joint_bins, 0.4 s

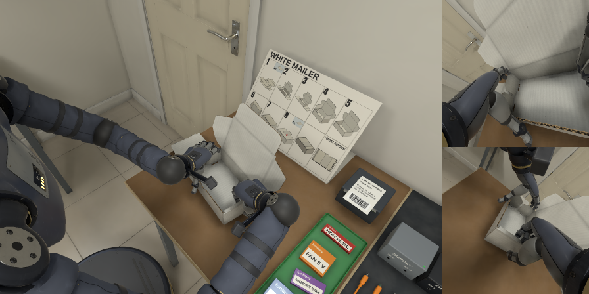R joints 31 29 -21 86 78 -86 -68, 525 -173 855, 7 14 -99, 3 99 14, 16, tips 15 25 124, 16 68 125, 5 45 79, -10 41 66, -22 39 59. L joints 39 3 -69 96 -13 -111 88, 505 -5 852, 19 11 -97, -84 -49 -22, 96, tips 15 33 110, 21 -126 110, 2 -122 114, -13 -126 108, -30 -122 87. Torso joints 703. Base. Camera 245 -478 1569, 37 55 -75, 84 -55 1

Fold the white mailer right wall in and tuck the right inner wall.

134 128 127 132 129 121 139 74 128 124 129 128 133 128 128 127 127 128 128 128 128 128 128 130 128 130 135 129 121 124 255 128 130 126 128 127 127 130 123 125 128 126 127 128 127 126 128 128 128 128
